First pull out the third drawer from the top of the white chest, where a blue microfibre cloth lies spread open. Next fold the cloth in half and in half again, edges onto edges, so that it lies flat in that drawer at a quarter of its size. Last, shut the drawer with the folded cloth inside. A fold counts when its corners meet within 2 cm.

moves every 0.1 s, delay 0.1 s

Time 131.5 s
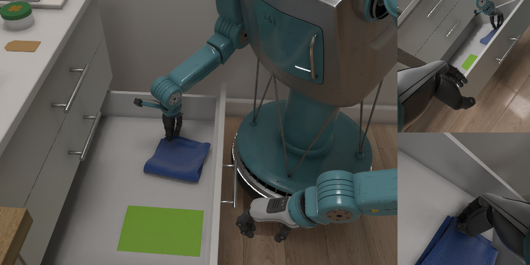C545 R477727477490595471530531590007t515537624i521558625m504559624e526651512 L535682362500600500594500467041t515481624i521426625m504425625e620601343

R500490498
R500491498
R500493499m500499500
R499495499
hold
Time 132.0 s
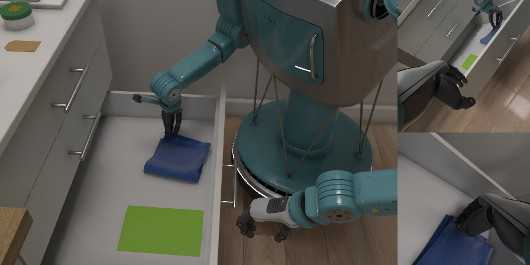C545 R477723476490595471530531590008t515536624i521558626m504559625e526651512 L535682362500600500594500467041t515481624i521426625m504425625e620601343

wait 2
Rt501505499i500496498m500498499
Rt502514495i499490496m500495498
Rt503523491i499485494m500492497
Rt503523490i499485494m500493497
hold
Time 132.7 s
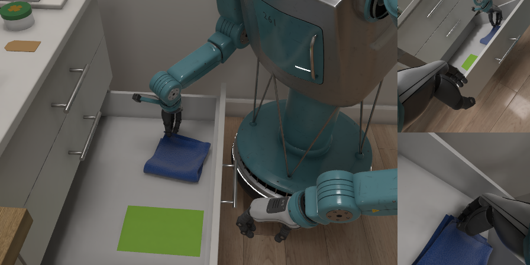C545 R476722476490595471530531590000t515540623i521555625m504554624e526651512 L535682362500600500594500467041t515481624i521426625m504425625e620601343

Rt503523490i499485493m500494497
Ri498484493
hold
R499499500t503523490m501493497
R497497499
R495497499
R494498499i502483493
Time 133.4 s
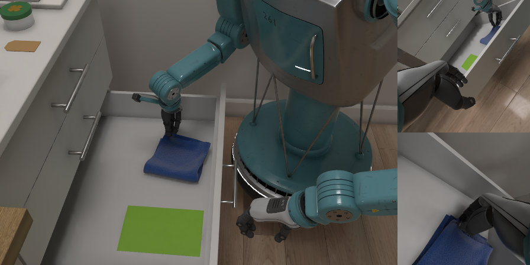C545 R476722475490595471530531590000t514540623i518555625m505554624e526651511 L535682362500600500594500467041t515481624i521426625m504425625e620601343

R494498499
R494498499
R496499500t502524489
R498500500m500493497
hold
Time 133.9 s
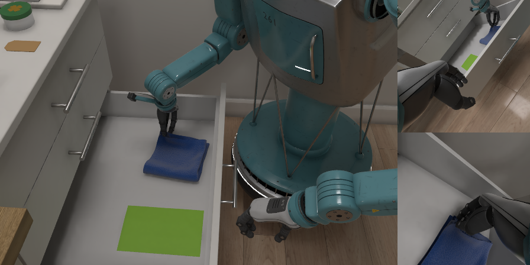C545 R473721475490595471530531590000t517540623i525554625m505553624e524651510 L535682362500600500594500467041t515481624i521426625m504425625e620601343

hold
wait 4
R500503502
R500505504
R500507505
R500507504
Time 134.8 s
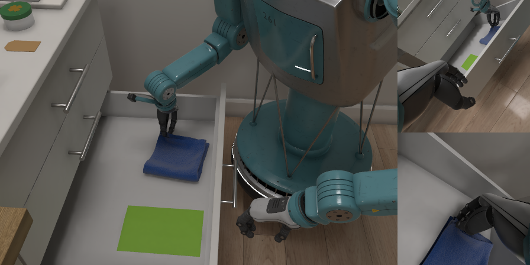C545 R473722476490595471530531590000t517540623i525554625m504553624e524651511 L535682362500600500594500467041t515481624i521426625m504425625e620601343

R500507503
R500507502
R500505501
R500503501
hold
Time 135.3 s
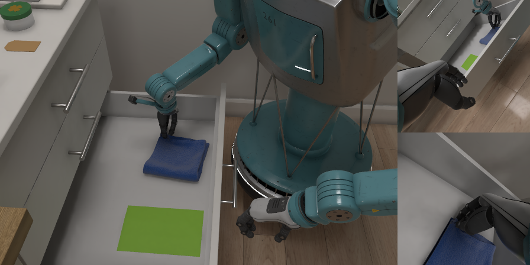C545 R473726477490595471530531590000t517540623i525553625m504553624e524651511 L535682362500600500594500467041t515481624i521426625m504425625e620601343

R500501500
hold
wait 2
R500500501t501521491i495488495m500496498
R501500502t499505497i496499498m500506500
R501501503t498486500i499514500m500516501
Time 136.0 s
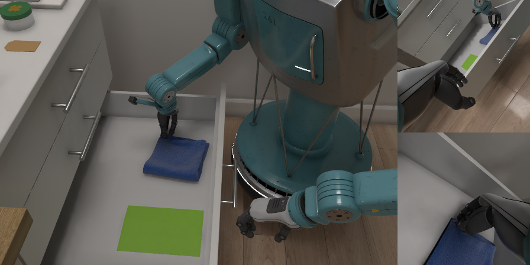C545 R473726477490595471530531590000t517540623i522554625m504553624e524651511 L535682362500600500594500467041t515481624i521426625m504425625e620601343

R501501503t499479501i500519500m500520501
R501501503t500476501i500521501m500518501
R501500503t500487501i499511501m500509501
R501500503t500496500
R501500503i500499500
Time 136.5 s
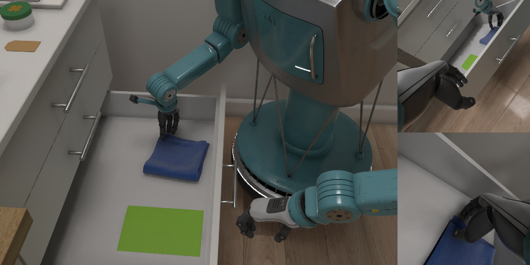C545 R474726479490595471530531590042t515518624i521575625m504575625e524651512 L535682362500600500594500467041t515481624i521426625m504425625e620601343

R501499503
R501498503e499500505
R501497503
R501495503
R502492503
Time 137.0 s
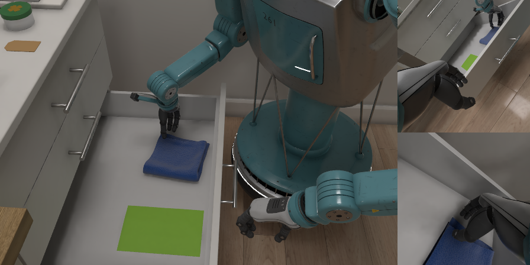C545 R474725481490595471530531590040t515519624i521574625m504575626e525651515 L535682362500600500594500467041t515481624i521426625m504425625e620601343

R501490503
R501488502
R500487500
R500488500
R500491500
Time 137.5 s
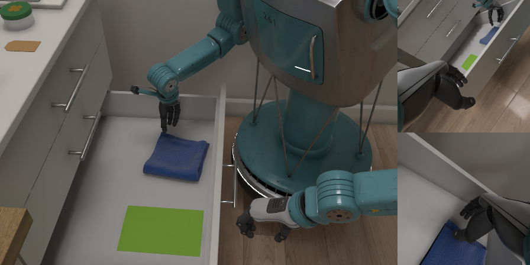C545 R474719481490595471530531590040t515519624i521574625m504575626e527650516 L535682362500600500594500467041t515481624i521426625m504425625e620601343

R500495500
hold
hold
R499501497501500499500t500502500i500498500m500497499
R498503493503500499500t500508500i500492500m500491499
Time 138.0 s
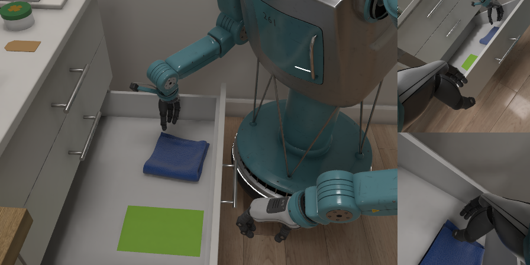C545 R474717481490595471530531590040t515519624i521574625m504575626e527650516 L535682362500600500594500467041t515481624i521426625m504425625e620601343

R497504491504500499500t500505500i500494500m500494500
R497505491504500499500t500507499i500496499m500498499
R497506491504500498500t500499500i500499500m500499500
R497507491503500498500t500503500i500496500m500496500
R497508492503500499500i500498501m500497501
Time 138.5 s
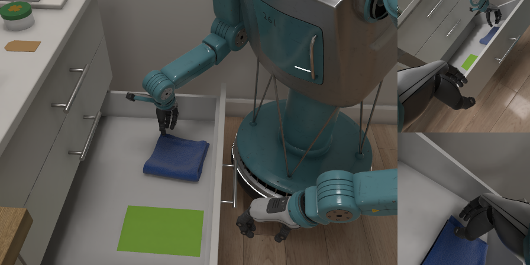C545 R473720477493597478531523592028t515526624i521568625m504568625e523652510 L535682362500600500594500467041t515481624i521426625m504425625e620601343

R498508494i500496500m500496500
R499508497501500500500t500503500m500497500
R499507499t500501500m500499500
R500507500t501511498i499492498m500497499
R500507500t499500500i500499500m500499500
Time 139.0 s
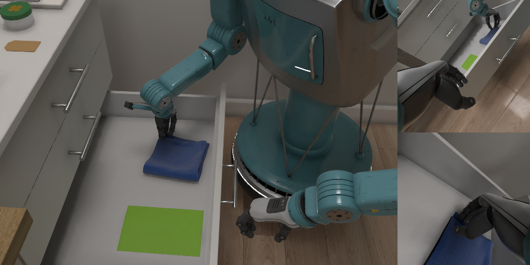C545 R472724475493598480531521593020t516529624i521563625m504564625e520653506 L535682362500600500594500467041t515481624i521426625m504425625e620601343

R500505500t500502500i500499500
R500504500t500507498i500496499m500496499e496500501
R500503500t500499500i500501500m500501500
R500503500t500502500i500499500m500499500
hold
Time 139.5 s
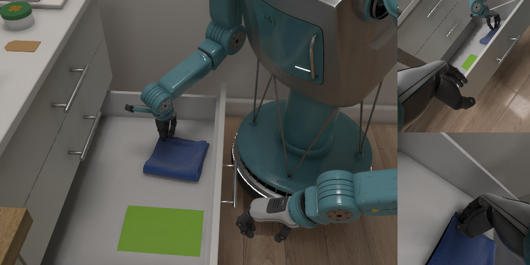C545 R472727475493598480531521593012t516534623i521560624m504562624e519653506 L535682362500600500594500467041t515481624i521426625m504425625e620601343

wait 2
Rt500499500
Rt500498500
R501500501497500501500t500498501i500501501
R501499502491500503500t500498501
R501498502488500504500
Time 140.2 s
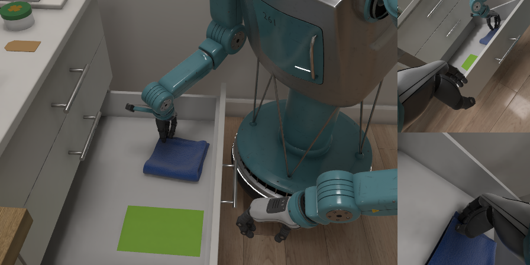C545 R473727475492597477531524592012t516533624i521559625m504561625e520653507 L535682362500600500594500467041t515481624i521426625m504425625e620601343

R501498501489500504500t500498500i500502500m500502500
R500499500t500496500i500505500m500504500
R499499498500500500500t500496500i500506500m500505500
R499500496506500498500
R499502496511500496500t500498500i500502500
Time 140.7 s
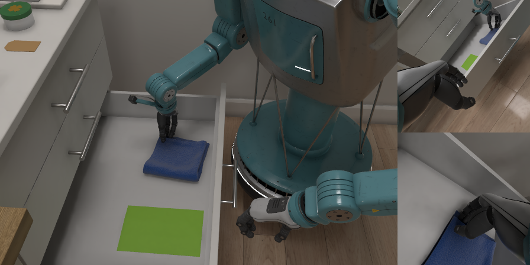C545 R472726475489594467530535589020t515529624i521564625m504565625e524651512 L535682362500600500594500467041t515481624i521426625m504425625e620601343

R499502497512500496500i500501500
R499502497512500496500
R499502498509500497500m500500501
R499501499505500498500
hold
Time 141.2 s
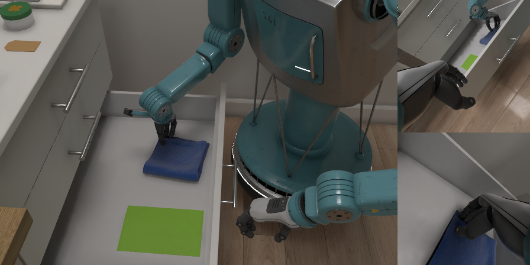C545 R472727474495599485531516594022t515528624i521565625m504566625e518653503 L535682362500600500594500467041t515481624i521426625m504425625e620601343

R500501500i500502501
hold
Rt500499501
Rm499500500
hold
Ri501501500
R500499499501500500500m500501500
R500498499t500502500i500498500m500498500
R500498498501500500500t500505499i500496499m501499500
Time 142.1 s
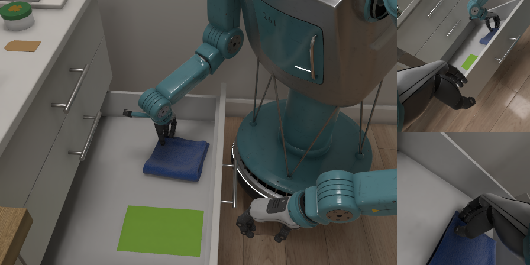C545 R472727474495599487531514594023t515528625i522566626m504566625e517653502 L535682362500600500594500467041t515481624i521426625m504425625e620601343

R500498498t501511497i499492498m501497499
R499498497499500500500t501519494i499488496m501494498
R499498497t502524491i499485495m500491497
R499498498497500501500t502519492i499488495
R499497499496500502500t502515493i500489496m500495498
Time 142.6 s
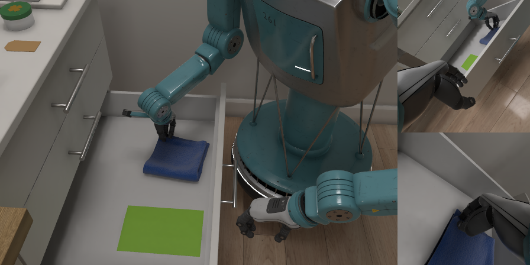C545 R472725472495599485531516594000t516543621i521557623m504557623e517653502 L535682362500600500594500467041t515481624i521426625m504425625e620601343

R499498499495500502500t502515494i500488496m500496499
R499498498495500502500
R499499499495500502500t502515493i499487495m500496499
R500499500495500501500t502516493i498486495m500495499e502499509
hold
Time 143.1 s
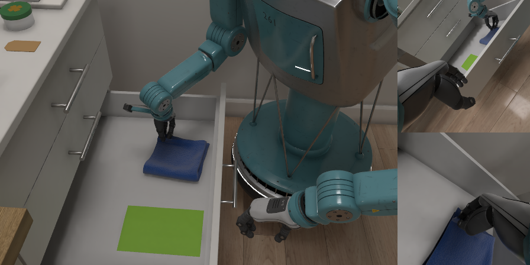C545 R472724472492597476530525592000t516544621i521556624m504556623e520653505 L535682362500600500594500467041t515481624i521426625m504425625e620601343

Rm500495498
R500501500t503518492i499485494
Rm501495498
hold
Ri500484493
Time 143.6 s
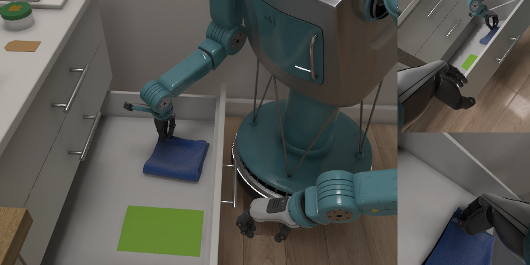C545 R472725472492597475530526592000t515544622i520556625m504554623e519653506 L535682362500600500594500467041t515481624i521426625m504425625e620601343

Rt503519491m500495498
R500499500
R500497501
R501495502
R501495503
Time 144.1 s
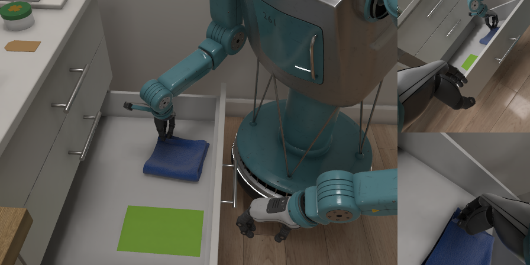C545 R472723472492597475530526592000t516544621i523555624m504554624e520652506 L535682362500600500594500467041t515481624i521426625m504425625e620601343

R500496504
R500497504
R501498504
R501499503
R501500502
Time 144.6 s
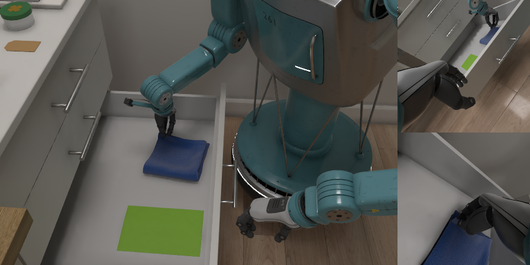C545 R472722474492597475530526592000t516544622i523555624m504554624e521652508 L535682362500600500594500467041t515481624i521426625m504425625e620601343

hold
hold
hold
R500501502
R500501503
R501502504
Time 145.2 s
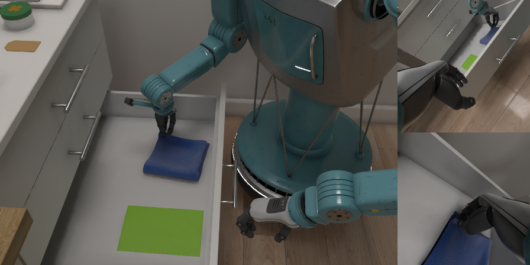C545 R472722475492597475530526592000t516544622i523555624m504554624e521652508 L535682362500600500594500467041t515481624i521426625m504425625e620601343

R501503504
R501504504
R500504503
R500503501
R500503501
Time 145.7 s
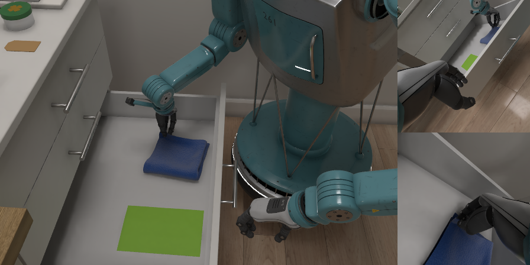C545 R472724476492597475530526592000t516544622i523555624m504554624e521652509 L535682362500600500594500467041t515481624i521426625m504425625e620601343

hold
hold
hold
R500501499501500500500
R500502499502500500500t502518492i497485494
R501502500503500499500t501509496i498493497m500501499
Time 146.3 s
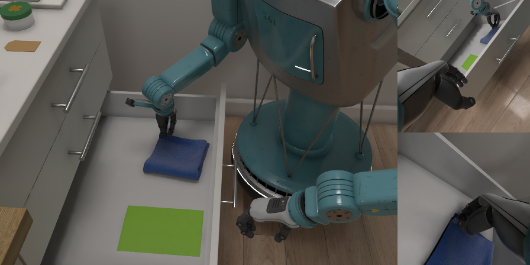C545 R472725476492597476530525592000t516544622i523555624m504554624e521652509 L535682362500600500594500467041t515481624i521426625m504425625e620601343

R501501502504500499500t500490501i499508500m500512501
R501501502505500499500t500476503i500516501m500519502
R500500502505500499500t500473503i499519501m500518502
R500499502505500498500t500480502i500515501m500511501
R501499503504500498500t500492500i500506500m500504500
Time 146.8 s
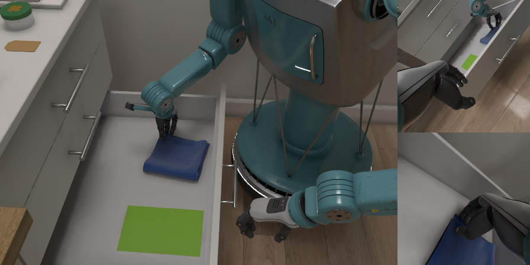C545 R473725478494599485531516594038t515520624i521573626m504574626e519653506 L535682362500600500594500467041t515481624i521426625m504425625e620601343

R501500502503500499500t500499500
R501499502503500499500
R501498503
R501496503
R501494504499500500500
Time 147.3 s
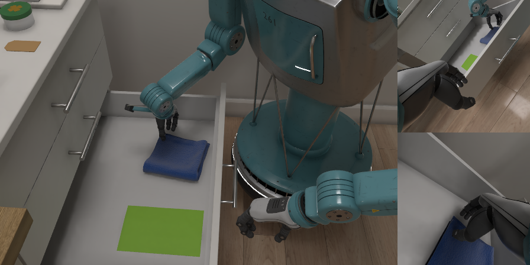C545 R473724479496599489531512594040t515519624i521574625m504575625e519653506 L535682362500600500594500467041t515481624i521426625m504425625e620601343

R501492504498500501500
R501489504496500502500
R502487504494500502500
R502488503493500502500
R501490502494500502500e507497514
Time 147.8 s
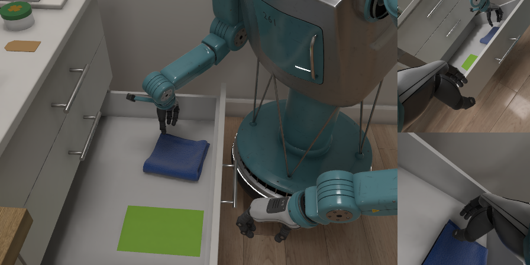C545 R474718481493598480531521593040t515519624i521574625m504575625e523651511 L535682362500600500594500467041t515481624i521426625m504425625e620601343

R500494502496500501500
hold
R500500500
hold
hold
R497500495499500501500
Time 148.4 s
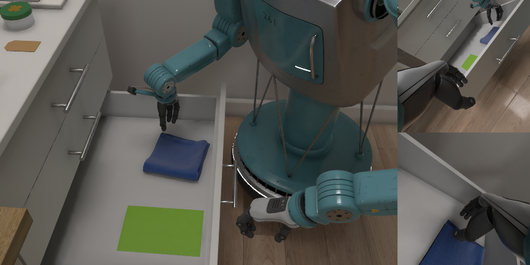C545 R474717481492597477530524592040t515519624i521574625m504575625e524651514 L535682362500600500594500467041t515481624i521426625m504425625e620601343

R493501490
R490503486499500500500
R490506485
R491508486
R494510489
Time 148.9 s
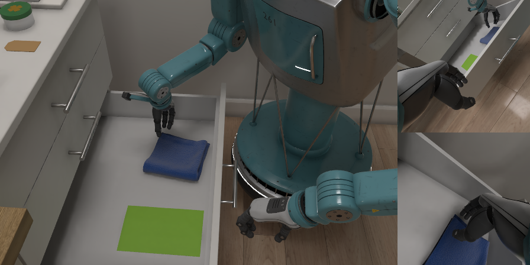C545 R470719475492597476530526592040t515519624i521574625m504575625e521652509 L535682362500600500594500467041t515481624i521426625m504425625e620601343

R497511494
R499511498
R499510500
R499508500
R500505500
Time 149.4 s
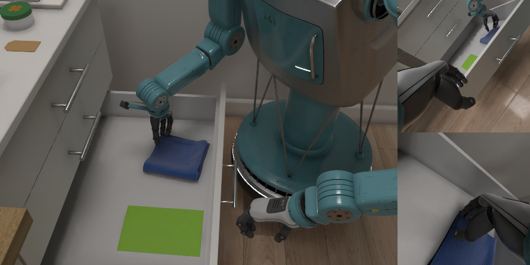C545 R469724473492597476530526592040t515519624i521574625m504575625e518653506 L535682362500600500594500467041t515481624i521426625m504425625e620601343

R500503501
R501502501
hold
R500498500
R500495500
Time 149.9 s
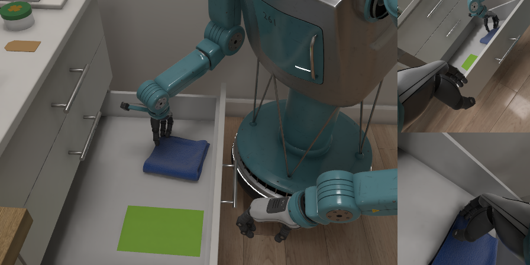C545 R469725473492597476530526592040t515519624i521574625m504574625e518653505 L535682362500600500594500467041t515481624i521426625m504425625e620601343

R501489501
R503484502
R506481505e506499510
R508481507
R509483508
